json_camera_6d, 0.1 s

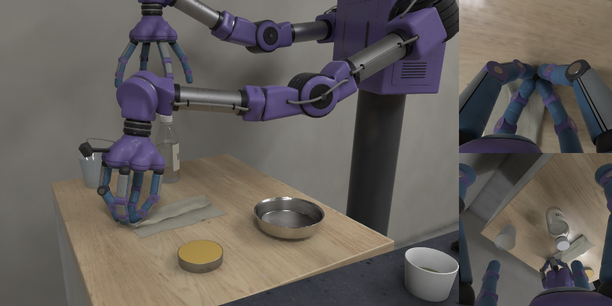R -219 -216 1142, 0 96 29, 51 25 -82, 195, tips 0 -110 179, 109 0 179, 0 109 179, -109 0 179. L -227 138 855, -14 98 11, -99 -15 2, 12, tips 0 18 179, 17 0 179, -1 -14 177, -13 0 177. Camera 401, 0 -96 -29
{"right": {"position": [-0.219, -0.216, 1.142], "rotation": [0.857, -0.146, 0.494, 0.515, 0.251, -0.820], "gripper": 0.195, "thumb": [0.000, -0.110, 0.179], "index": [0.109, 0.000, 0.179], "middle": [0.000, 0.109, 0.179], "ring": [-0.109, 0.000, 0.179]}, "left": {"position": [-0.227, 0.138, 0.855], "rotation": [-0.040, 0.103, -0.994, -0.989, -0.147, 0.025], "gripper": 0.012, "thumb": [0.000, 0.018, 0.179], "index": [0.017, 0.000, 0.179], "middle": [-0.001, -0.014, 0.177], "ring": [-0.013, 0.000, 0.177]}}

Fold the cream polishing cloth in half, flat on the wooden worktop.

{"right": {"position": [-0.220, -0.216, 1.142], "rotation": [0.857, -0.146, 0.494, 0.515, 0.251, -0.820], "gripper": 0.195, "thumb": [0.000, -0.110, 0.179], "index": [0.109, 0.000, 0.179], "middle": [0.000, 0.109, 0.179], "ring": [-0.109, 0.000, 0.179]}, "left": {"position": [-0.227, 0.145, 0.835], "rotation": [-0.037, 0.120, -0.992, -0.986, -0.165, 0.017], "gripper": 0.083, "thumb": [0.000, 0.049, 0.180], "index": [0.047, 0.000, 0.179], "middle": [0.000, -0.061, 0.177], "ring": [-0.063, -0.001, 0.177]}}
